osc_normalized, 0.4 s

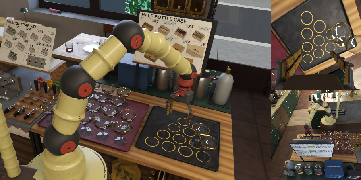R 483 -424 163, 0 -1 -100, -54 -84 0, 110. Camera -522 -349 944, 83 14 -54, 21 -98 7

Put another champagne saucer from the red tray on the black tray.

[0.007, 0.596, -0.008, -0.005, 0.010, -0.215, -0.67]
